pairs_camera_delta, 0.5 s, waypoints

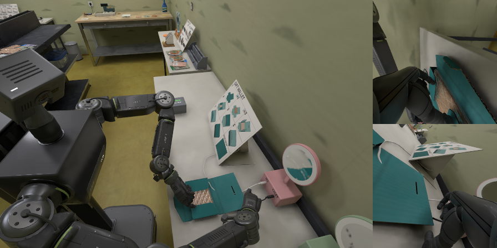R 259 337 729, 30 54 79, 32 -83 45, 32, tips 13 9 91, 13 70 92, 5 37 63, -8 34 55, -18 33 50. L 23 312 744, 70 43 58, -20 -65 73, 48, tips 14 3 104, 13 -79 106, 5 -36 63, -8 -34 55, -18 -33 50. Base. Camera 759, 0 -74 -67

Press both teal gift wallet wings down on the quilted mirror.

R: position x=+0 y=+0 z=+0 index index_x=-1 index_y=+0 index_z=+0 middle middle_x=+0 middle_y=+0 middle_z=+0 ring ring_x=+0 ring_y=+0 ring_z=+0 little little_x=+0 little_y=+0 little_z=+0 | L: position x=+0 y=+0 z=+0 grip=-1 thumb thumb_x=+2 thumb_y=+1 thumb_z=+0 index index_x=+0 index_y=+2 index_z=+1 middle middle_x=+0 middle_y=+0 middle_z=+0 ring ring_x=+0 ring_y=+0 ring_z=+0 little little_x=+0 little_y=-1 little_z=+0 | base forward=+0 left=+0 turn_left=+0.0
